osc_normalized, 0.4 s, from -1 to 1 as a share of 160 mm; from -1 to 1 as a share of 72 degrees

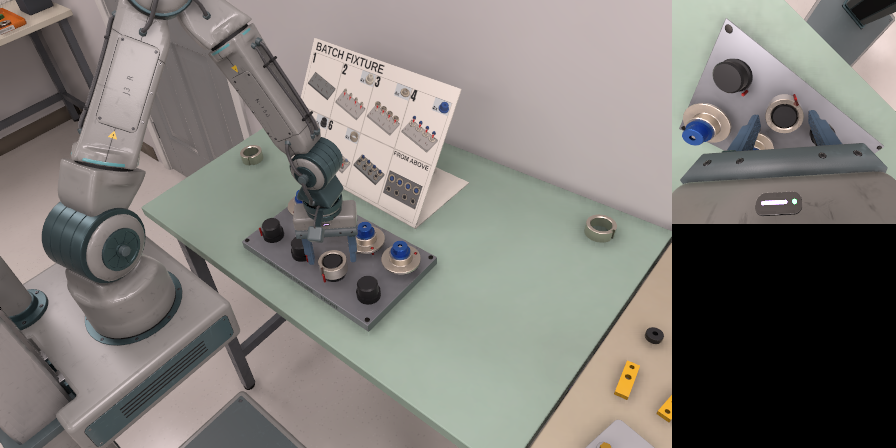R 391 -140 69, 0 1 -100, -67 74 1, 69. Base. Camera -78 -729 850, 47 56 -68, 68 -72 -12

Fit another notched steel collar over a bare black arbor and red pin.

[0.178, 0.366, 0.200, 0.000, -0.002, 0.289, -0.26, 0.000, 0.000, 0.000]
